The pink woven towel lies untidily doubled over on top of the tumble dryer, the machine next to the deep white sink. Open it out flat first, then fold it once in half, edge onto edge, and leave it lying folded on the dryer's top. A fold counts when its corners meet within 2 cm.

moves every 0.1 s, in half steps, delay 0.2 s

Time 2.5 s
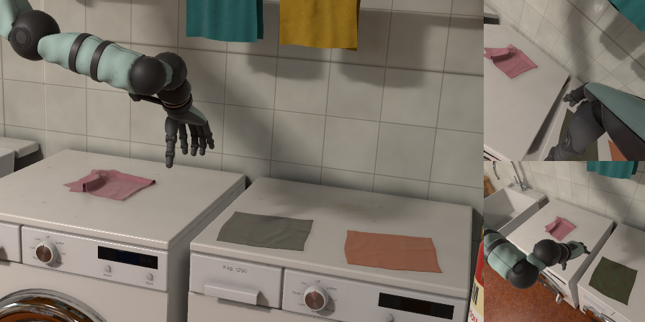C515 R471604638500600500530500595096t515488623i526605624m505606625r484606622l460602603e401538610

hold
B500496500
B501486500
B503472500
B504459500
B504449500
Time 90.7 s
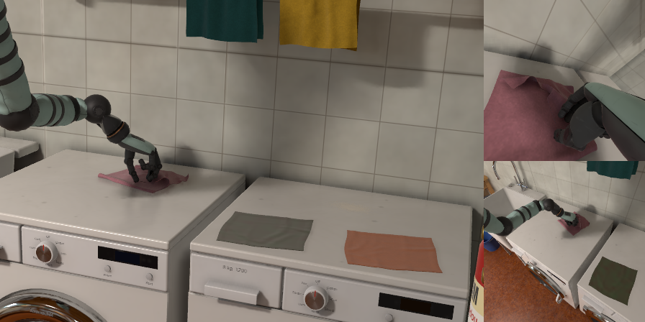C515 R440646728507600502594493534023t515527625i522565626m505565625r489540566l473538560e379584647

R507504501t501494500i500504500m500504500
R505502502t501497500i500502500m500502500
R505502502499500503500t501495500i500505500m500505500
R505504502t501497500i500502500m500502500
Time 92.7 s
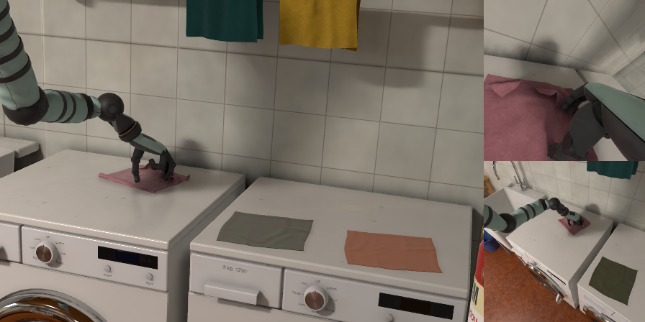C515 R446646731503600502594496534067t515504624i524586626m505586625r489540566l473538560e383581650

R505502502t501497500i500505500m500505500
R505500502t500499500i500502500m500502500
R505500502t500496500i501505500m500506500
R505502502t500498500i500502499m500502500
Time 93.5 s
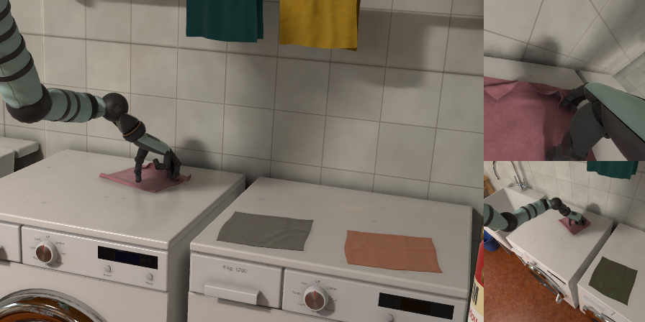C515 R449646731503600501594496534083t515497624i525594626m505594625r489540566l473538560e385580652

R503486501t501493499i501507500m500511500
R500472500t500494499i500505500m500509500
R502462499i501505499
R504458500500498500500t499507501i500498500m500498500
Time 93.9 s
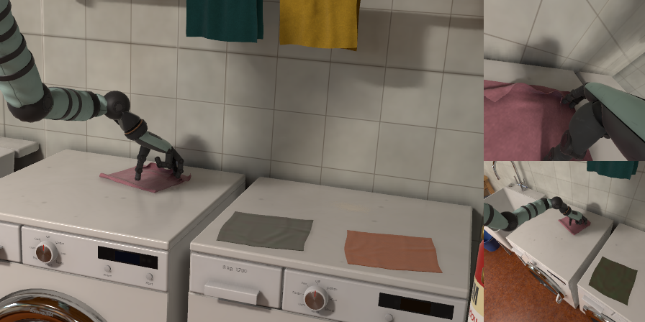C515 R449643732503600502594496534096t516489623i526602625m505605625r489540566l473538560e385580652

R512462496500490500500t499512502i499494501m500493500
R520468494501480497500t499514501i499490500m500490500
R527472491502474495500t500512500i500494499m500489500
R527478491502474495500t500511500m500489500
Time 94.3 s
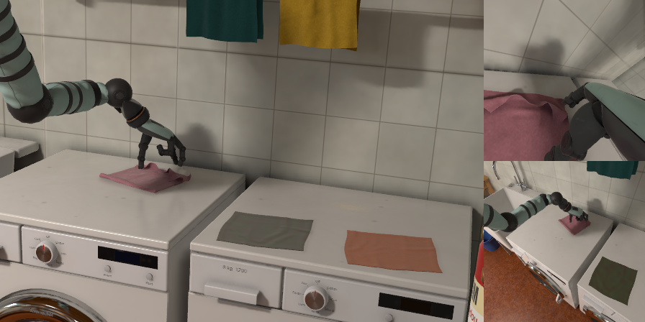C515 R453634731505600502590495544079t515501625i525593627m505597625r489540566l473538560e386582650

R519486493501484497500t500510500i500496499m500489500
R505496497502494499500t500511500i499493500m500489500
Rt500511500i499491500m500489500
Rt500510500i499490500m500489500
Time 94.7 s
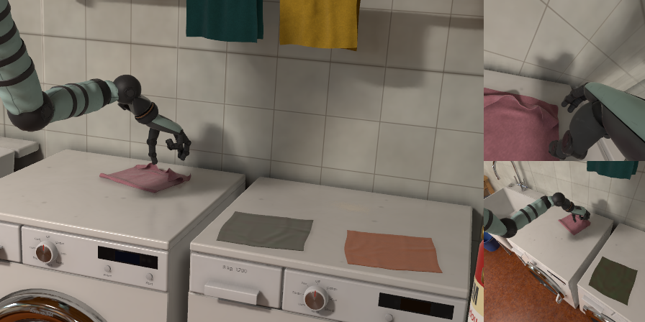C515 R456631730506600504584492553056t515514624i524587626m505583625r489540566l473538560e387584644

Rt500509500i499490500m500489500
Rt500509500i499489500m500489500
Rt500509500i499489500m500489500
Rt500509500i499489500m500489500
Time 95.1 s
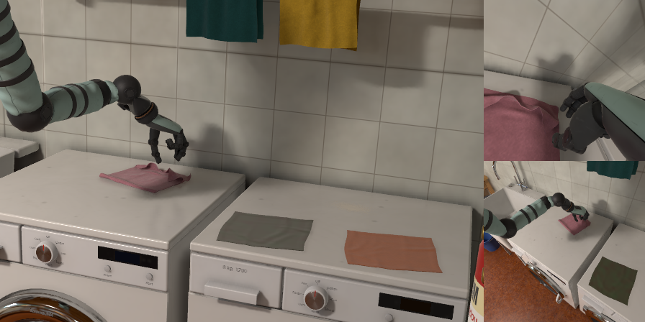C515 R456632730506600504584492553034t515524625i523575626m505571626r489540566l473538560e387584644

Rt500503500m500494500
Rt500503500i499493500m500496500
Rt500502499i500497499m500498499l500500499
R497510499501502497500t500500499i500497500m500499500
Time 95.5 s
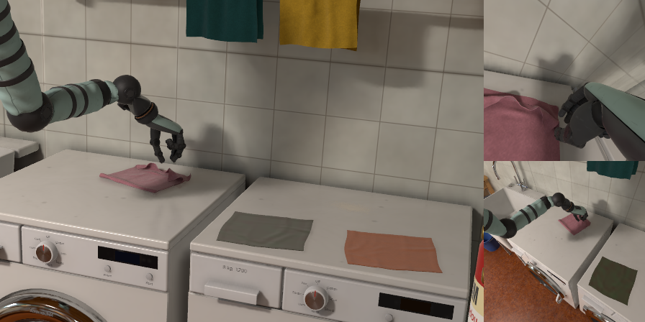C515 R456632730506600504584492553017t515531625i522564626m505561626r489540566l473538560e387584644

R491534500503508494500t500503500i500496500m500497500
R488554502506510490500t500501500i500499500m500499500
R492556502t500506499i500497499m500497499r500500498l500500499
R498546501t500501500i500498500m500499500r500500499l500500501
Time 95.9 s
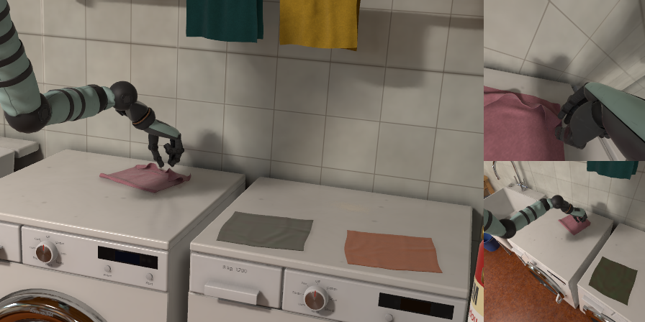C515 R454638730511599506586488549011t515534624i522560626m505559625r489540566l473538559e385585643

R501532502t500499500i500499500l500500501
R500520500t500503499i500498499m500498499l500501500
R500508500t500500501i500499500m500499500r500500501l500500501
Rt500501500i500498500m500499500l500499500
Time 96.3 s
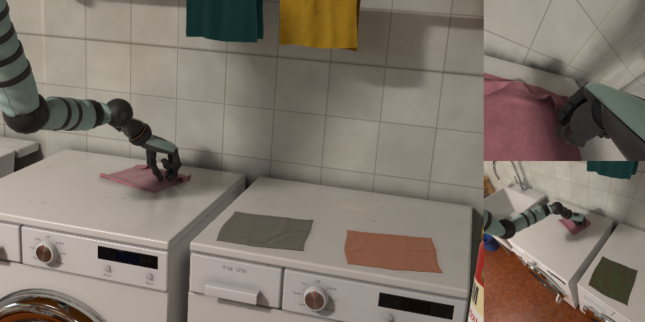C515 R454646730512599507586486548006t515536623i521558625m505557625r489540565l473538559e385585643

Rt501504499i500497499m500498499r500500499l500500499
Rt501509497i500494498m500495498r500500497l500500497
Rt501507498i500496499
Rr500500497l500500498
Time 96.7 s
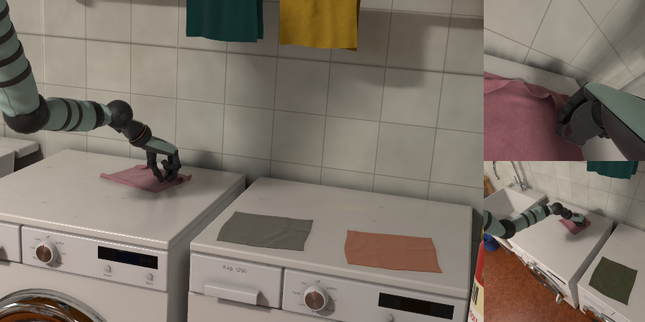C515 R454646730512599507586487548000t516540623i521554624m505554624r489540564l473538558e385585643

Rt499491502i501506501m500507502r500500503l500500502
R503500501499500503500
R506500503497500506500t499493502
R508500503t500493501i500505500m500505500
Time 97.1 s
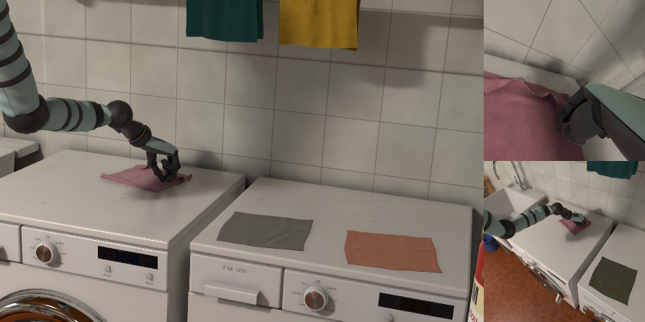C515 R454646730510599506587488548007t515537623i521559625m505559625r489540566l473538559e386585644

R506502503497500504500t500494501i500503500m500503500
R504502503497500504500t500492500i500505500m500505500
R506502503497500504500t500493501i500502501m500502501
R505502502t500491500i500504500m500504500
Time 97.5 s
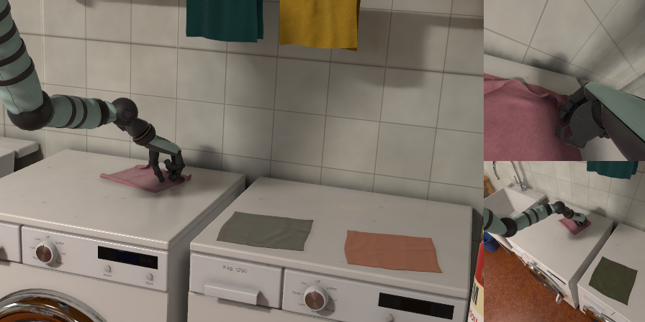C515 R456646731508600504587491549016t515531624i522563625m505563625r489540566l473538559e388583646

R505502502499500503500t500493501i500502500
R504502500t500491500i500505500m500505500
R505502502t500494500i500503500m500502500
R504502503498500501500t500492500i500505500m500505500
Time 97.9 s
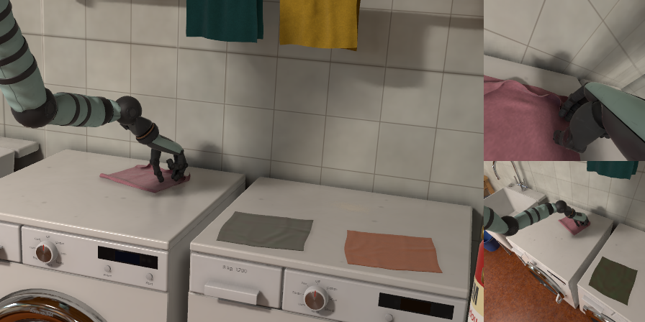C515 R457646732506600503587493549027t515524624i522567625m505567625r489540566l473538559e389582647

R504502503i500503500m500503500
R504502503t500492500i500505500m500506500
R505502502501500502500t500495500i500503500m500503500
R506502503t500492500i501505500m500505500
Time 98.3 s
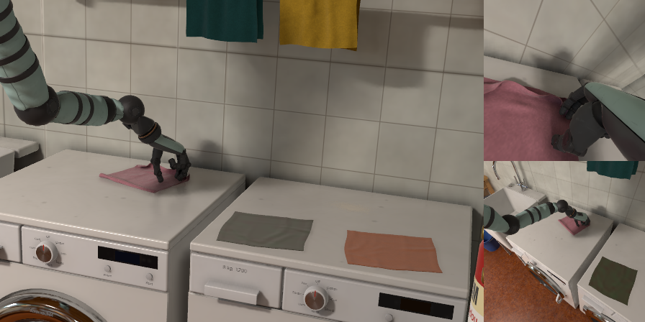C515 R458646732505600503587494549039t515518624i523572625m505572625r489540566l473538559e390581649

R505502502498500501500t500495500m500503500
R504502503t500493500i501506500m500506500
R505502502t500496500i500503500m500503500
R505502502t500494500i500505500m500505500
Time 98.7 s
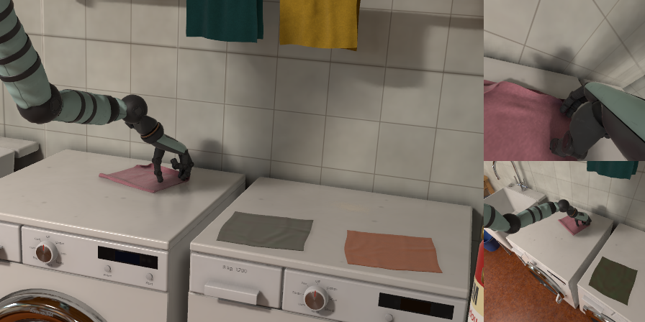C515 R459646733504600502587496549050t515512624i523577625m505577625r489540566l473538559e391580650

R505502502t500496500i500503500m500503500
R505502502t500494500i501505500m500505500
R504502503500500500500t500497500i500502500m500503500
R505502504t499495500i500505500m500505500
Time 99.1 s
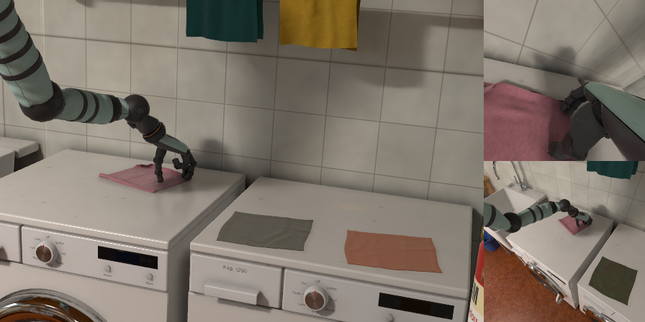C515 R461646733504600502587496549061t515506624i524582625m505582625r489540566l473538559e392579651

R506502503t499498500i500503500m500503500
R505500502t500495500i501506500m500505500
R505500502500500500500t500498500i500503500m500503500
R505502504t500496500i500505500m500505500
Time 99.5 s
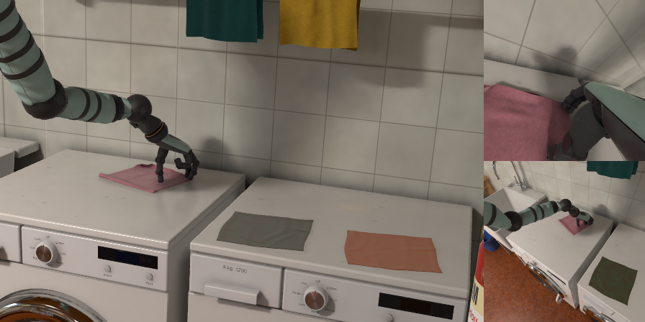C515 R462646734503600502587496549070t515502624i524587625m505587625r489540566l473538559e393578652

R505498504t500496500i500505500m500505500
R503484501
R500470500t500500501
R498462501t500502501
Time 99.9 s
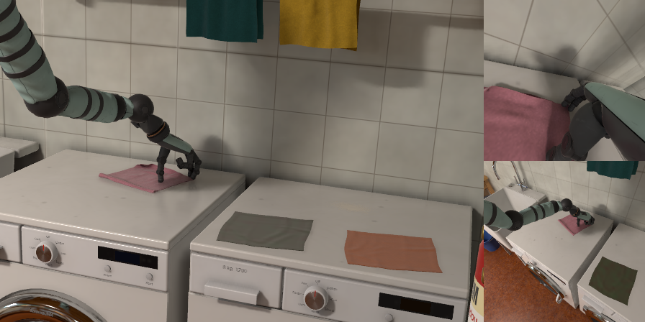C515 R463644735503600502587496549081t515497624i525593625m505593625r489540566l473538559e394577653

R497460499500498500500t500504500i500498500m500498500
R491464496502490499500t500507500i499494500m500494500
R485468492501482497500t500509500i499491500m500491500
R478472489503476496500t500510500i499490500m500490500
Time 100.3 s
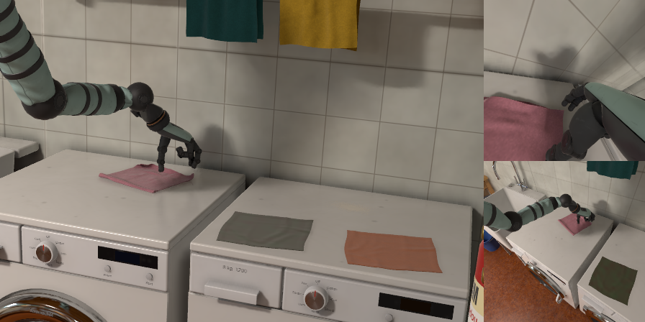C515 R462636734504600503586495551074t515501624i525591625m505591625r489540566l473538559e392579650

R479476491503474496500t500511500i499489500m500489500
R486488491t500510500i499489500m500489500
R497496499502496499500t500510500i499489500m500489500
Rt500510500i499489500m500489500
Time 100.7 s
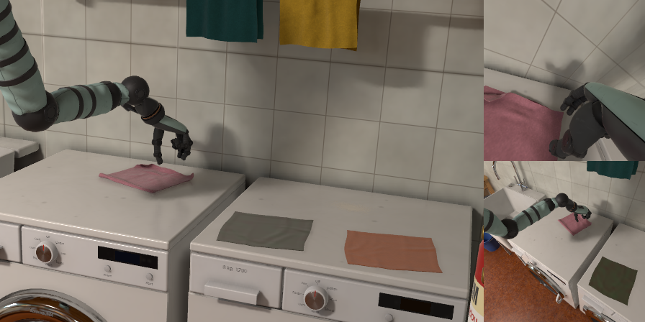C515 R458632732506600504577493564048t515514625i523577625m505577625r489540566l473538559e390584643

Rt500510500i499489500m500489500
Rt500510500i499489500m500489500
Rt500511500i499495500m500495500
Rt500502499
